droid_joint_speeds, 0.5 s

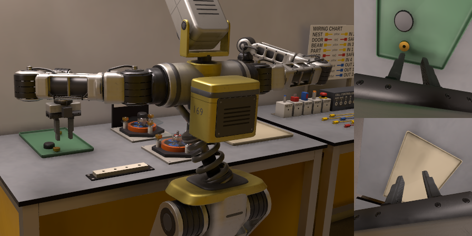R joints 84 90 -69 120 -82 103 -97, 318 -394 1022, 0 0 -100, 79 61 0, 40. L joints 86 55 -92 96 88 -85 -138, 464 282 910, 0 -1 -100, 1 -100 1, 35. Torso joints 403. Base. Camera -1112 825 1409, 82 -52 -25, -53 -85 4

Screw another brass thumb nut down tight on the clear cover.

[0.00, 0.00, 0.00, 0.00, 0.00, 0.00, 0.00, 0.64, -0.08, 0.00, -0.01, -0.16, -0.03, 0.07, 0.12, 0.68, 0.000, 0.000, 0.000, 0.000]
